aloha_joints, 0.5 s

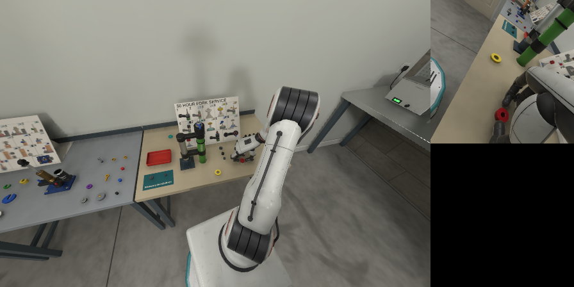R joints 46 34 107 17 74 -161, 448 -244 759, 0 0 -100, 36 93 0, 20, tips 24 38 155, 25 94 157, 9 64 89, -14 61 79, -31 59 72. Torso joints 455. Base. Head -23 48. Camera 14 124 1521, 62 -26 -74, -39 -92 0
[0.809, 0.596, 1.868, 0.304, 1.287, -2.815, 0.14, 0.024, 0.038, 0.155, 0.025, 0.094, 0.157, 0.009, 0.064, 0.089, -0.014, 0.061, 0.079, -0.031, 0.059, 0.072, 0.455, 0.000, 0.000, 0.000, -0.398, 0.830]

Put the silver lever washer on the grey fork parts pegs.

[0.779, 0.410, 1.878, 0.216, 1.444, -2.737, 0.13, 0.024, 0.038, 0.155, 0.024, 0.094, 0.157, 0.009, 0.062, 0.102, -0.014, 0.058, 0.090, -0.030, 0.056, 0.081, 0.455, 0.000, 0.000, 0.000, -0.397, 0.830]
